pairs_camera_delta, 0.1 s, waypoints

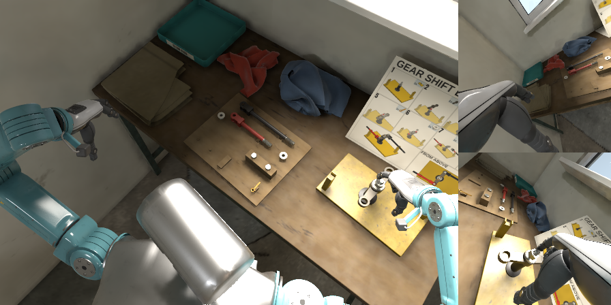R 431 116 901, 5 44 90, -17 -88 44, 60, tips 15 -1 125, 18 104 124, 7 44 74. L -298 -44 791, 5 45 89, -24 87 -43, 96, tips 15 12 123, 21 -106 124, 4 -106 125. Base. Camera 1830, -5 -45 -89

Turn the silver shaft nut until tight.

R: position x=+6 y=+9 z=-5 rotation rx=+0.1 ry=-0.3 rz=-0.1 grip=-2 thumb thumb_x=+1 thumb_y=+0 thumb_z=+0 index index_x=-5 index_y=-6 index_z=+0 middle middle_x=+0 middle_y=+0 middle_z=+0 | L: position x=+0 y=+0 z=+0 | base forward=+0 left=+0 turn_left=+0.0
